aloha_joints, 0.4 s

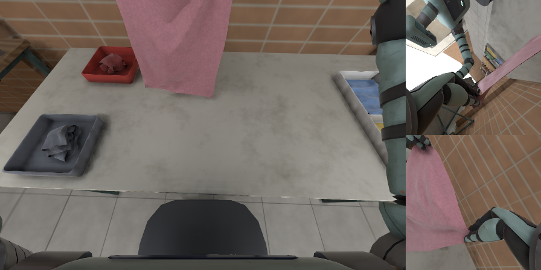R joints 115 35 -35 76 110 -141 88, 586 -50 414, 12 -12 -99, 96 27 9, 0, tips 12 32 106, 17 43 106, 5 42 107. L joints 81 69 -25 85 163 -75 -105, 582 178 413, 72 -67 -17, 68 73 0, 0, tips 9 -38 105, 18 -40 105, 1 -41 106. Torso joints 159. Base. Head 0 49. Camera 192 6 450, 46 0 -89, 0 -100 0
[1.415, 1.213, -0.428, 1.487, 2.840, -1.312, -1.828, 0.00, 0.009, -0.038, 0.105, 0.018, -0.040, 0.105, 0.001, -0.041, 0.106, 2.009, 0.615, -0.603, 1.335, 1.925, -2.455, 1.532, 0.00, 0.012, 0.032, 0.106, 0.017, 0.043, 0.106, 0.005, 0.042, 0.107, 0.159, 0.000, 0.000, 0.000, 0.000, 0.849]

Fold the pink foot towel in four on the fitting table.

[1.422, 1.209, -0.433, 1.490, 2.831, -1.307, -1.823, 0.00, 0.015, -0.060, 0.096, 0.016, -0.026, 0.099, 0.004, -0.033, 0.102, 2.007, 0.623, -0.602, 1.337, 1.932, -2.459, 1.529, 0.00, 0.015, 0.060, 0.096, 0.016, 0.027, 0.099, 0.004, 0.032, 0.102, 0.159, 0.000, -0.066, -0.001, 0.000, 0.849]
